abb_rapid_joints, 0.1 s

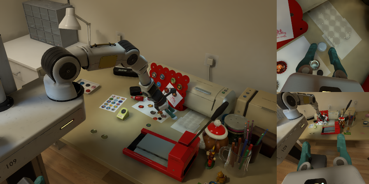R joints 38 33 20 114 -132 -89 -151, 371 -125 407, -22 95 -23, 97 24 7, 72. L joints 72 91 -12 62 -75 -35 -132, 240 686 34, 54 35 -77, 55 -84 0, 31. Torso joints 770. Camera 714 -315 875, -48 69 -54, 83 56 0
T_ROB_R: MoveAbsJ [38.2,33.2,20.1,114.4,-131.6,-89.3,-150.8], vmax, fine, tool0;
T_ROB_R: g_MoveTo 72.0;
T_ROB_L: MoveAbsJ [72.3,90.9,-11.8,62.5,-74.9,-34.7,-132.4], vmax, fine, tool0;
T_ROB_L: g_MoveTo 31.1;
Set_torso [770.4];

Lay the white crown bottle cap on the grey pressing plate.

T_ROB_L: MoveAbsJ [72.3,91.7,-11.7,61.2,-74.9,-34.4,-131.8], vmax, fine, tool0;
